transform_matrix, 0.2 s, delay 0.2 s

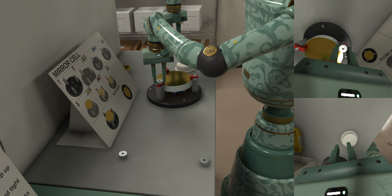R 383 -336 158, 0 1 -100, -96 -27 0, 24. L 491 9 107, 0 -1 -100, 100 0 0, 25. Base. Camera 553 1042 587, -1 -88 -48, -100 5 -8
right matrix: 0.270 -0.963 -0.002 0.383 -0.963 -0.270 0.008 -0.336 -0.008 -0.001 -1.000 0.158; gripper: 0.024
left matrix: -0.001 1.000 -0.002 0.491 1.000 0.001 -0.009 0.009 -0.009 -0.002 -1.000 0.107; gripper: 0.025
base: 0.000 0.000 0.000

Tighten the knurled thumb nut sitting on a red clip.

right matrix: 0.270 -0.963 -0.002 0.383 -0.963 -0.270 0.008 -0.336 -0.008 0.000 -1.000 0.158
left matrix: 0.014 1.000 0.002 0.492 1.000 -0.014 -0.005 0.009 -0.005 0.002 -1.000 0.106; gripper: 0.040
